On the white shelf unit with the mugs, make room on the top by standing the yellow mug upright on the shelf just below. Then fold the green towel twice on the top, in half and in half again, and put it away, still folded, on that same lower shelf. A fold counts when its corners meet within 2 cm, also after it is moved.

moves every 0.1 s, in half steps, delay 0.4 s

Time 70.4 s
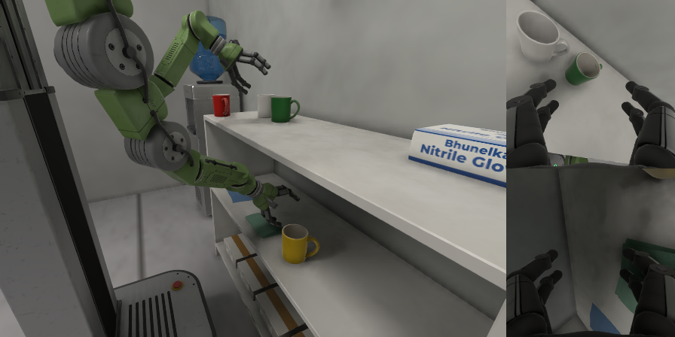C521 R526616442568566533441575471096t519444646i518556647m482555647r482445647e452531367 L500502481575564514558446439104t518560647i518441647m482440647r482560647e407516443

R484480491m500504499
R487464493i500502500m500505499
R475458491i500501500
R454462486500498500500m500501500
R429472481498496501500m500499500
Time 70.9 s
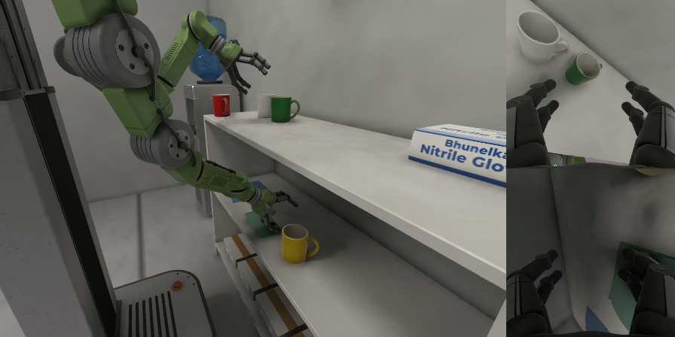C521 R524619441568566532440575471095t519444646i518555647m482553647r482445647e452531369 L500502481575564514558446439104t518560647i518441647m482440647r482560647e407516443

R409482478499494503500
R400486474497494504500
R400486474497494504500
R400488474498494505500
R403488475498494505500
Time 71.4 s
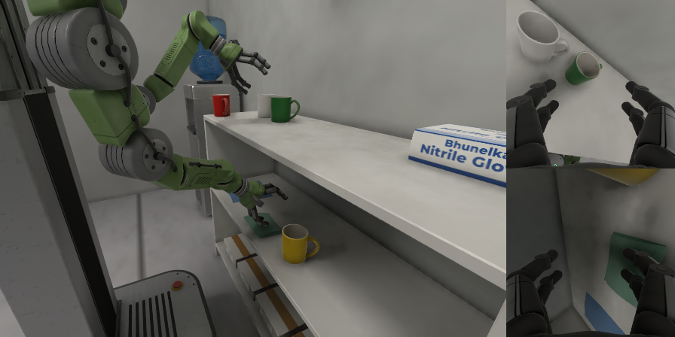C521 R509610437566567534440574469096t519444646i518556647m482556646r482445647e442532353 L500502481575564514558446439104t518560647i518441647m482440647r482560647e407516443

R421490479499494503500
R441492483
R468496492
hold
hold
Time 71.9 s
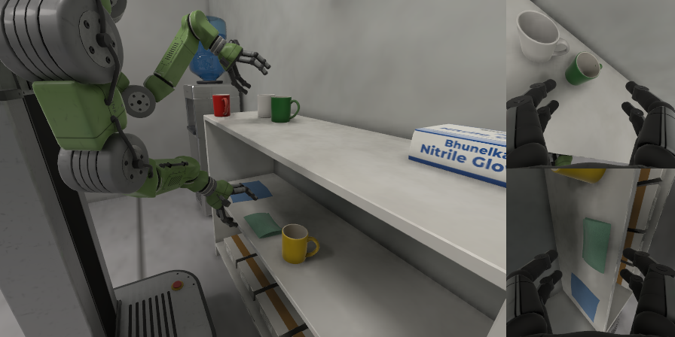C521 R483607431562570536440571464096t519444646i518556647m482556646r482445647e440531338 L500502480575564514558446439104t518560647i518441647m482440647r482560647e407516443

hold
hold
hold
hold
hold
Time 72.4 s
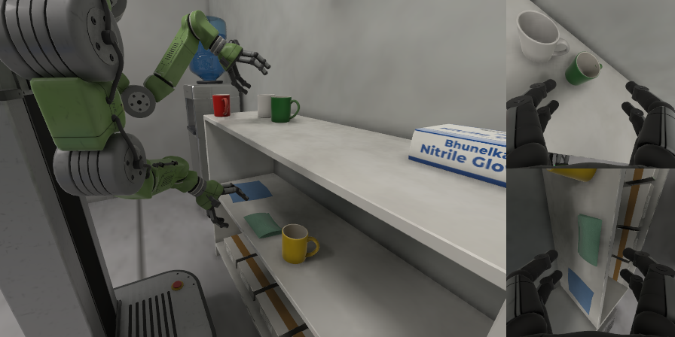C521 R479606430561570536440571464096t519444646i518556647m482556646r482445647e441531337 L500502481575564514558446439104t518560647i518441647m482440647r482560647e407516443

hold
hold
hold
hold
hold
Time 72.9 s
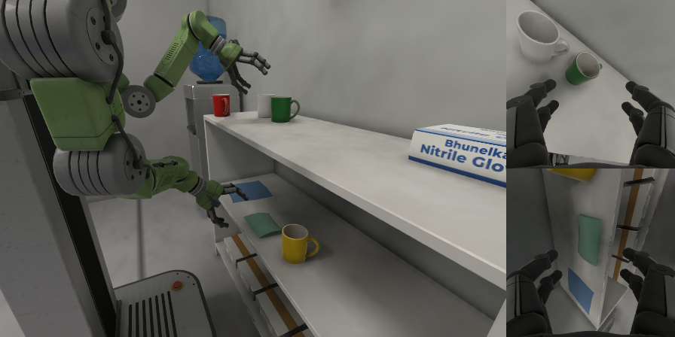C521 R479606430561570536440571464096t519444646i518556647m482556646r482445647e441531337 L500502480575564514558446439104t518560647i518441647m482440647r482560647e407516443

hold
hold
hold
hold
hold
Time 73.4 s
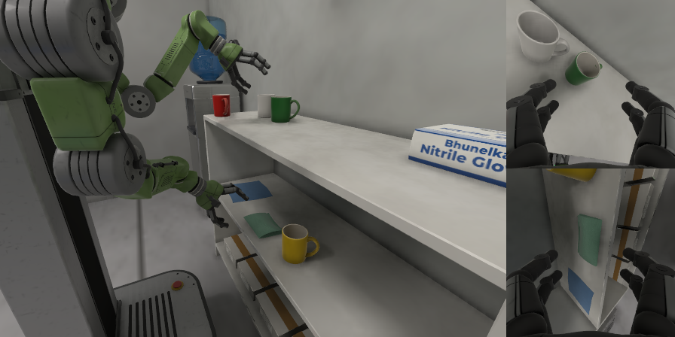C521 R479606430561570536440571464096t519444646i518556647m482556646r482445647e441531337 L500502480575564514558446439104t518560647i518441647m482440647r482560647e407516443

done
